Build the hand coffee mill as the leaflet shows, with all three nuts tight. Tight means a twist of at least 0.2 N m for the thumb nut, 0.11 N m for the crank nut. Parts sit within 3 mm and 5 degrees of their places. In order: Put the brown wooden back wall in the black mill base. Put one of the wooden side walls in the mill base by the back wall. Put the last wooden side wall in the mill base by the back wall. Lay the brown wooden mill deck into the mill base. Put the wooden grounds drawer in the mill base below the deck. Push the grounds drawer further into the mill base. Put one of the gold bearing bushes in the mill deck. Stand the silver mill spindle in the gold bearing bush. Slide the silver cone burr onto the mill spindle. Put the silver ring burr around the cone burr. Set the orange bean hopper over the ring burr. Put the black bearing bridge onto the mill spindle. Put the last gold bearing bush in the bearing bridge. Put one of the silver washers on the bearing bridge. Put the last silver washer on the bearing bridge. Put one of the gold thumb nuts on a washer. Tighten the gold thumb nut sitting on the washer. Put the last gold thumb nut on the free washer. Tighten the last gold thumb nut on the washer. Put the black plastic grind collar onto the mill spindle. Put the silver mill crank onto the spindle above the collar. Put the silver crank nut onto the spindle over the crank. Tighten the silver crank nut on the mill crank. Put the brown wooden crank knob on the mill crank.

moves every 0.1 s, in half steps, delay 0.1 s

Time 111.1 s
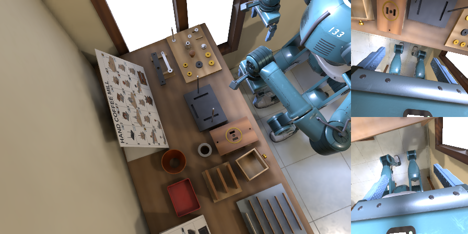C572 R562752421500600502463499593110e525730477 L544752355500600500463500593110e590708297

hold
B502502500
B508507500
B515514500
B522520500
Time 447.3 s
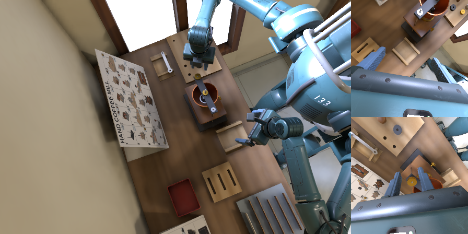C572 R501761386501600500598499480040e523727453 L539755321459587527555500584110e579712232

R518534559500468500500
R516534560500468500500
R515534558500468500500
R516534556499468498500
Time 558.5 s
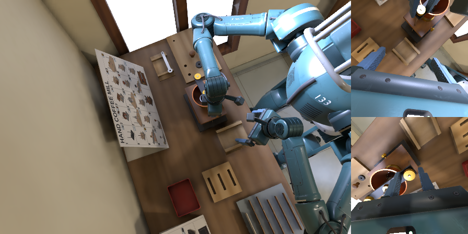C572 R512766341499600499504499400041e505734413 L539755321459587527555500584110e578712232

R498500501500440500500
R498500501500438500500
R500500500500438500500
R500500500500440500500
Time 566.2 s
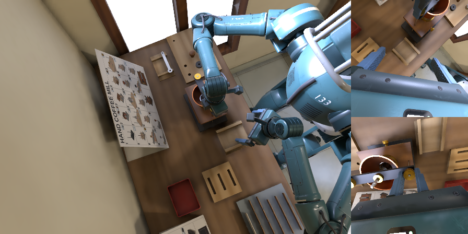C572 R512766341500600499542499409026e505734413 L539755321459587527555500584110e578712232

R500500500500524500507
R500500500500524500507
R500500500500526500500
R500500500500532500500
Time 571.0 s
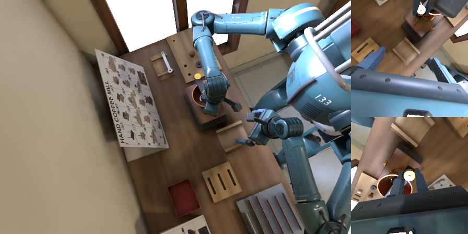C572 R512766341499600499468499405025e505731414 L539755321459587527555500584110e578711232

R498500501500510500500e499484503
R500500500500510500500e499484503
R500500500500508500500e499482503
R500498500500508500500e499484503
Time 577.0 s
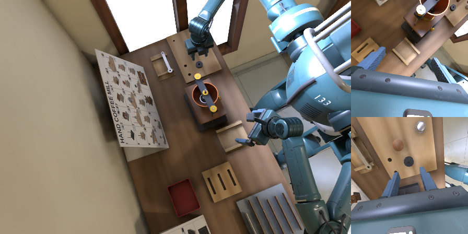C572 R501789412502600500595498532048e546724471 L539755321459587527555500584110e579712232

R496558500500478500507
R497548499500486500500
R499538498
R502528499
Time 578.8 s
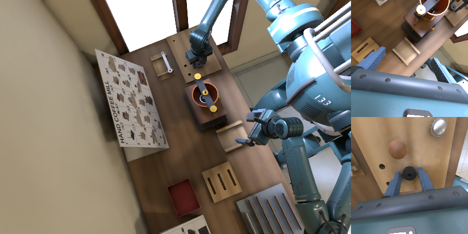C572 R501807412501600500589499545041e543728469 L539755321459587527555500584110e579712232

R500502500500500500493
hold
R500500500500500500493
hold
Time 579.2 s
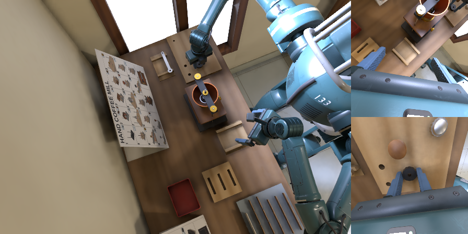C572 R501807412501600500589499545034e543728469 L539755321459587527555500584110e579712232

hold
hold
R503496501
R503492501
R500484500
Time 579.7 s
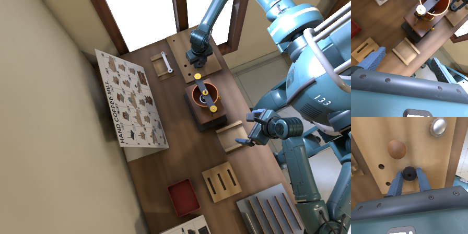C572 R501807412501600500589499545033e543728469 L539755321459587527555500584110e579712232

R500476500
R500470500
R501462502
R500448500
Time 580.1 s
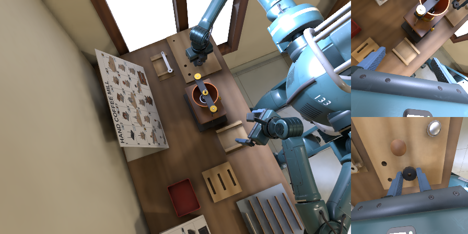C572 R501801412501600500589499545033e544726470 L539755321459587527555500584110e579712232

R500434496
R500424496
R501422495
R504424491
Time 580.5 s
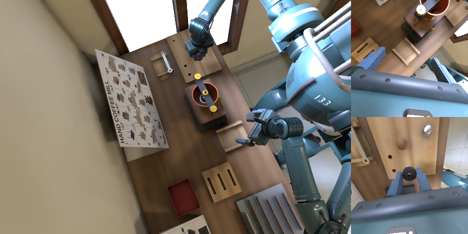C572 R501786411501600500589499545033e546724471 L539755321459587527555500584110e579712232

R502428483
R504436468
R505442453
R508444445e454494471 Le500502500
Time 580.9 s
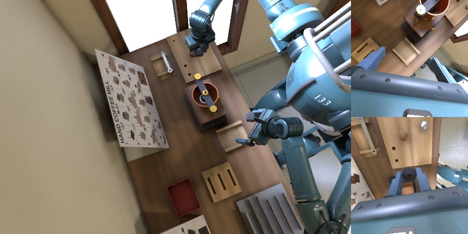C572 R502771406501600500589499545033e544724470 L539755321459587527555500584110e579712232

R507446443
R507446443
R505448444
R504460442
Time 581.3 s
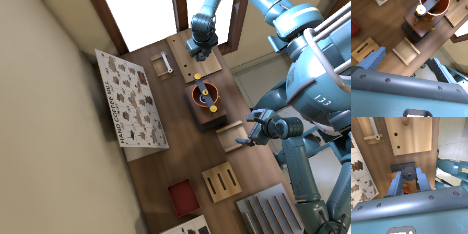C572 R503759394501600500589499545033e533722462 L539755321459587527555500584110e578712232

R504476442
R505486440
R505490437
R503492434e460488449
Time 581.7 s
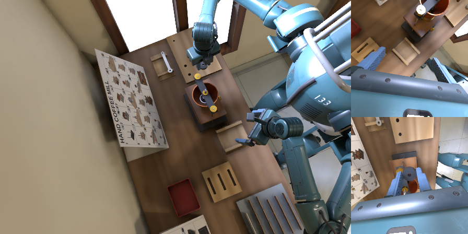C572 R504754381501600500589499545033e522721452 L539755321459587527555500584110e578712232

R502492432
R502490432
R504490435e472474447
R505496449e482474460
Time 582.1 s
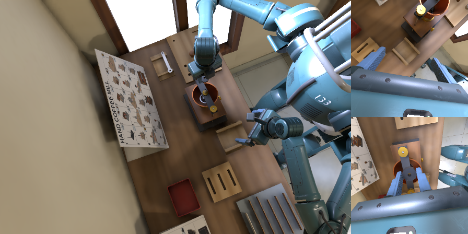C572 R505752366501600500589499545033e513718439 L539756321459587527555500584110e578712232

R504502463e487490468
R503510477e491502480
R502516487e496504493
R500516496
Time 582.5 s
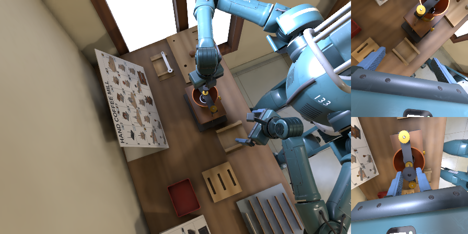C572 R506753359501600500589499545033e510715432 L539755321459587527555500584110e578712232

R500512500
R499508503
R499506503
hold
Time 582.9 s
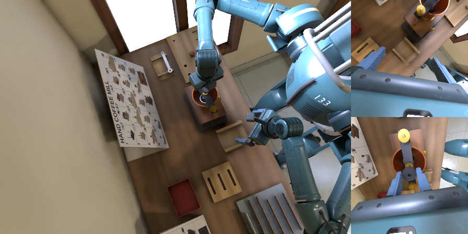C572 R506755359501600500589499545033e510716432 L539755321459587527555500584110e578712232

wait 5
R502500499
R502502499
R502504499
R500506500
R497506499
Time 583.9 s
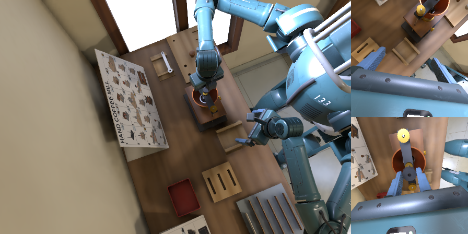C572 R506756359501600500589499545033e510717432 L539755321459587527555500584110e579712232

R498506501
R500506500
R500506500
R500508500
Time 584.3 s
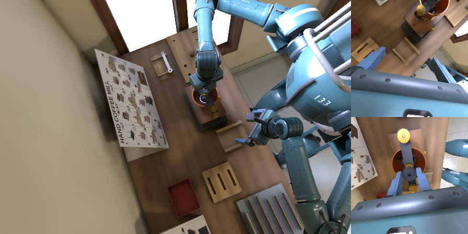C572 R506757359501600500589499545033e510717432 L539755321459587527555500584110e578712232

R500508500
R500506500
R499506498
R499508498
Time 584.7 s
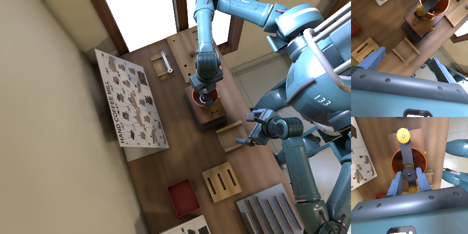C572 R506759359501600500589499545033e510718432 L539755321459587527555500584110e578712232

R500508500
R500506500
R500500500
hold
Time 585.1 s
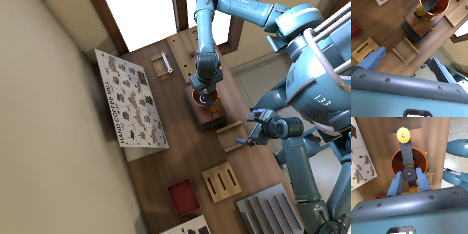C572 R506760359501600500589499545033e510718432 L539755321459587527555500584110e578712232

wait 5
R498500501
hold
hold
R500498500
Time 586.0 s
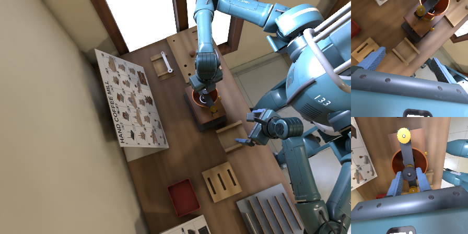C572 R506759359501600500589499545033e510718432 L539755321459587527555500584110e578712232

hold
R498500501
hold
R498502501
R500504500
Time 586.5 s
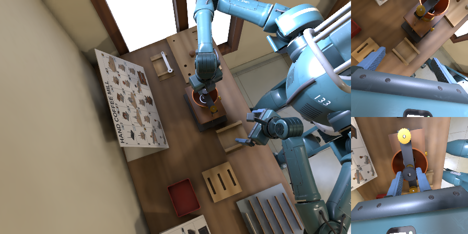C572 R505759359501600500589499545033e510718433 L539755321459587527555500584110e578712232

hold
R500504500
R500506500
R500508500
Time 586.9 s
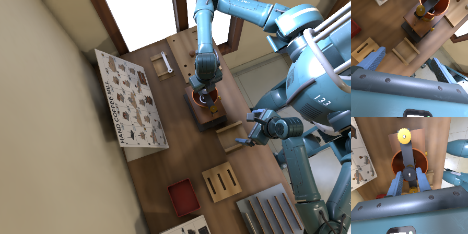C572 R505760359501600500589499545033e510719433 L539755321459587527555500584110e578712232

R500506500
R500506500
R502506499
R502508499
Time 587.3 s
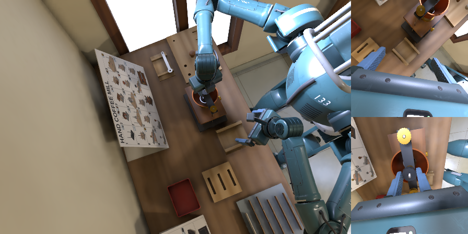C572 R505762359501600500589499545033e510719433 L539755321459587527555500584110e578712232

R500506500
R500506500
R500506500
R500506500
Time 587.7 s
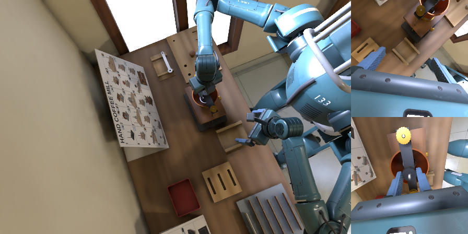C572 R506763359501600500589499545033e510720433 L539755321459587527555500584110e578712232

R500506500
hold
R498504501
hold
